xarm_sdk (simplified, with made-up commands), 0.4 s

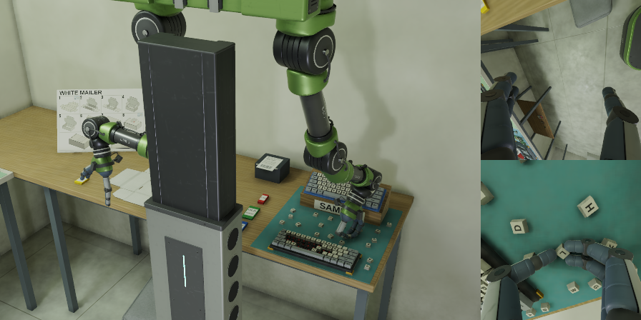R 421 -300 803, 0 0 -100, 92 -40 0, 10, tips 0 -14 130, 12 13 131, -12 13 131. L 47 524 977, -4 36 -93, -27 -90 -33, 126, tips 0 75 145, 12 -74 147, -12 -74 147. Base. Camera -1126 -686 1933, 78 42 -47, 47 -88 0
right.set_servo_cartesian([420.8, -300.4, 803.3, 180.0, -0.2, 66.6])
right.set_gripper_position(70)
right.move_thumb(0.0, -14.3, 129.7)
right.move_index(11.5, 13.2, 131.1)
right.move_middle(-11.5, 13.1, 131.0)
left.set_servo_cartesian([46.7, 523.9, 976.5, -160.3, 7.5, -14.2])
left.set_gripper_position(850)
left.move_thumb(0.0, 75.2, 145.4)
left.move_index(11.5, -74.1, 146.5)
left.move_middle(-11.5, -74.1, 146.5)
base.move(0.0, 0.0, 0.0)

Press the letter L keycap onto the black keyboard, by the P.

right.set_servo_cartesian([420.3, -300.8, 803.0, 180.0, -0.2, 66.6])
right.set_gripper_position(0)
right.move_thumb(0.0, -10.9, 126.9)
right.move_index(11.5, 10.1, 129.1)
right.move_middle(-11.5, 10.5, 129.0)
left.set_servo_cartesian([46.6, 523.9, 976.5, -160.3, 7.5, -14.2])
base.move(0.1, 0.0, 0.0)
